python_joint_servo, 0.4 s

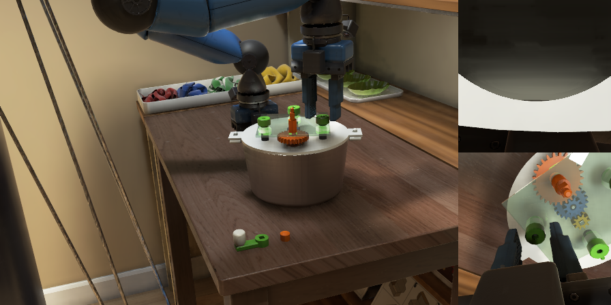R joints -10 10 86 0 -96 147, 494 -140 171, 0 0 -100, -69 73 0, 36. L joints -22 10 56 0 -66 -68, 431 74 15, 0 -1 -100, -100 -1 0, 18. Torso joints 845. Base. Camera 129 -961 447, 21 91 -36, 96 -25 -8
right.servo_j([-0.180, 0.177, 1.496, 0.001, -1.674, 2.564])
right.gripper.move(0.036)
left.servo_j([-0.381, 0.179, 0.982, 0.006, -1.158, -1.181])
left.gripper.move(0.018)
torso.move(0.845)
base.move(0.000, 0.000, 0.000)

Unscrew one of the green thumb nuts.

right.servo_j([-0.179, 0.179, 1.476, 0.001, -1.654, 2.563])
right.gripper.move(0.000)
left.gripper.move(0.028)
